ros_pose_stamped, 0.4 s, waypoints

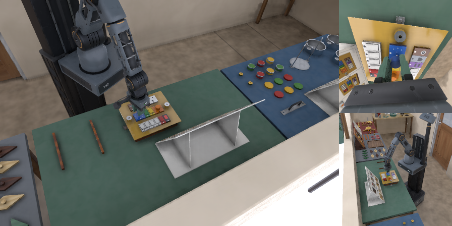R 410 -62 105, 0 0 -100, -99 13 0, 22. Base. Camera 878 -543 919, -33 53 -78, 80 59 6
pose: {position: {x: 0.4097, y: -0.0618, z: 0.1047}, orientation: {x: -0.659, y: 0.752, z: 0.000, w: 0.002}}
gripper: {position: 0.0224}
base: {forward: 0.0000, left: 0.0000, turn_left: 0.000}

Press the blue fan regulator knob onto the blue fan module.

pose: {position: {x: 0.4094, y: -0.0613, z: 0.1017}, orientation: {x: -0.659, y: 0.753, z: 0.000, w: 0.002}}
gripper: {position: 0.0138}
